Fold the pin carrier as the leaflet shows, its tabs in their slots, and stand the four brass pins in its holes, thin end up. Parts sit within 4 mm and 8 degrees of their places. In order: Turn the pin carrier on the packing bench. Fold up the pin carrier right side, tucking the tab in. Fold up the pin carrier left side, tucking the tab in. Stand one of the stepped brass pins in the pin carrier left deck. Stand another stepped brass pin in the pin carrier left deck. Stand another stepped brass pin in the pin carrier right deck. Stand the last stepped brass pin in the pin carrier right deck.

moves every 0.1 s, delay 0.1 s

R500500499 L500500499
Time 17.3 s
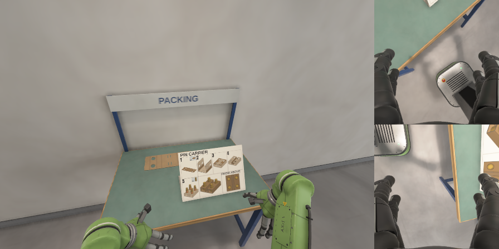C530 R573656321484598514496485599126t518426647i518574647m482574647r482426647e552626249 L466656306529586541584497446126t518574647i518426647m482426647r482574647e450639213 E496531

E509510
E531533
E555559
E568573
E560565
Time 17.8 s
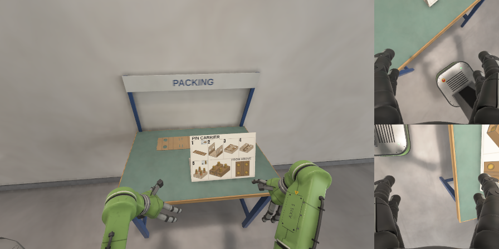C542 R589651307487598516514485598126t518426647i518574647m482574647r482426647e555622241 L481651313536586535573497432126t518574647i518426647m482426647r482574647e448634224 E507542

hold
hold
hold
hold
hold
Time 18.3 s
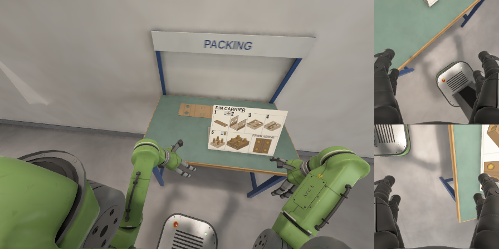C550 R599648297489598518527485595126t518426647i518574647m482574647r482426647e556619235 L493648316540586530564497423126t518574647i518426647m482426647r482574647e448631232 E514550

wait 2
B500501500
B500504498
R499499500 B500509496
B500515494
B501521492
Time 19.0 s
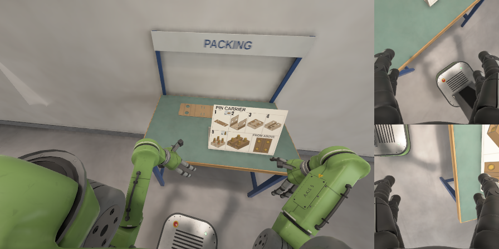C550 R598649297489598518527485595126t518426647i518574647m482574647r482426647e555619236 L492648316540587530564498423126t518574647i518426647m482426647r482574647e447631233 E514550

B501526489
B501531487
B501536485
B501541483
B502545482
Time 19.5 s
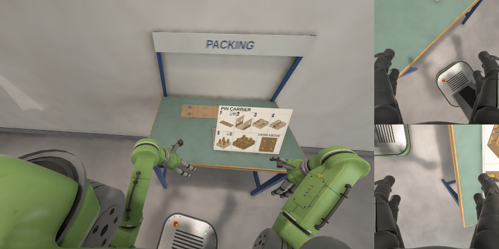C550 R598648297489598518527485595126t518426647i518574647m482574647r482426647e556619236 L492648316540586530564498423126t518574647i518426647m482426647r482574647e447631233 E514550

B502549480
B502552478
B502556477
B503559476
B503562474
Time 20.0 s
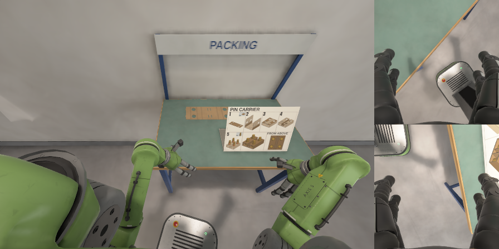C550 R599648297489598518527485595126t518426647i518574647m482574647r482426647e556619236 L492648316540586530564498423126t518574647i518426647m482426647r482574647e448631233 E514550

B503564473
B503566473
B503567473
B503569472
B503569472
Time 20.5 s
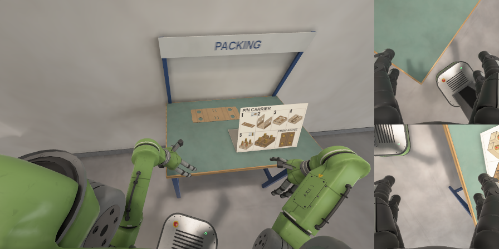C550 R599648297489598518527485595126t518426647i518574647m482574647r482426647e556619236 L493648316540586530564498423126t518574647i518426647m482426647r482574647e448631233 E514550

B503569471
B503568471
B503567472
B503566473
B503564474
